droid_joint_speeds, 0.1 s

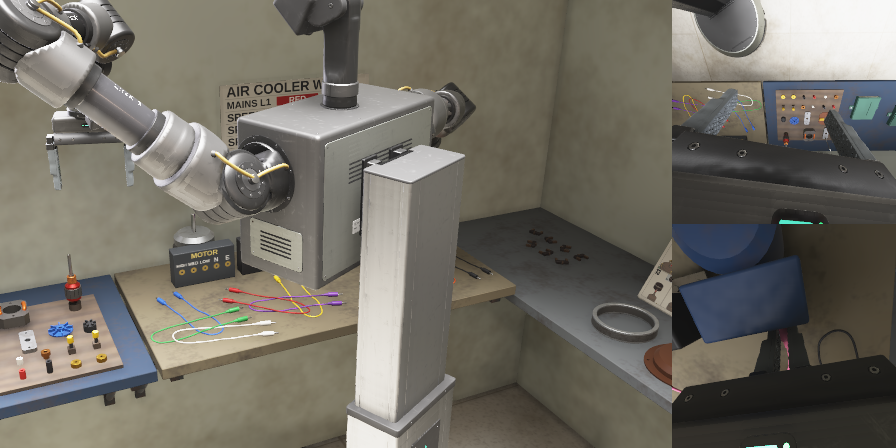R joints 66 77 -118 62 -29 12 -67, 353 -760 54, 18 -9 -98, -44 -90 0, 11. L joints 154 45 -121 134 -73 42 133, 357 303 506, 0 0 -100, 64 77 0, 110. Torso joints 865. Base. Camera -737 1062 969, 55 -74 -39, -80 -60 2

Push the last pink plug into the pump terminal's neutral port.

[-0.01, -0.09, 0.00, -0.19, -0.02, 0.11, -0.01, 0.94, 0.00, 0.00, 0.00, 0.00, 0.00, 0.00, 0.00, 0.00, 0.000, 0.000, 0.000, 0.00]
